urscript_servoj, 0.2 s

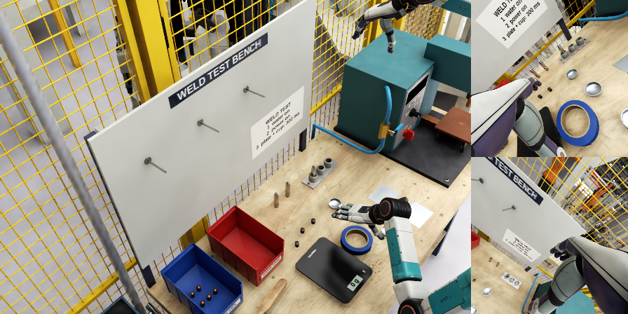R joints 124 31 -90 72 -92 87 -138, 601 -143 1597, 0 0 -100, 100 0 0, 93, tips 15 -10 122, 21 103 119, 4 105 123, -13 105 119, -28 101 98. L joints 14 16 -43 107 -4 -79 47, 450 35 1020, 0 0 -100, -100 0 0, 93, tips 14 37 105, 21 -130 99, 4 -132 103, -13 -133 99, -32 -124 77. Torso joints 679. Camera 63 929 2334, 51 -47 -72, -73 -68 -7
servoj([2.1586, 0.5338, -1.5777, 1.2590, -1.6085, 1.5206, -2.4137]) # right
rq_move(0) # right
set_thumb([0.015, -0.010, 0.122]) # right
set_index([0.021, 0.103, 0.119]) # right
set_middle([0.004, 0.105, 0.123]) # right
set_ring([-0.013, 0.105, 0.119]) # right
set_little([-0.028, 0.101, 0.098]) # right
servoj([0.2514, 0.2859, -0.7591, 1.8619, -0.0778, -1.3872, 0.8120]) # left
rq_move(0) # left
set_thumb([0.014, 0.037, 0.105]) # left
set_index([0.021, -0.130, 0.099]) # left
set_middle([0.004, -0.132, 0.103]) # left
set_ring([-0.013, -0.133, 0.099]) # left
set_little([-0.032, -0.124, 0.077]) # left
set_torso([0.679])

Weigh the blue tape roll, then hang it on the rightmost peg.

servoj([0.2567, 0.2419, -0.7821, 1.8199, -0.1135, -1.3778, 0.8273]) # left
set_thumb([0.015, 0.037, 0.105]) # left
set_index([0.021, -0.131, 0.099]) # left
set_ring([-0.013, -0.132, 0.100]) # left
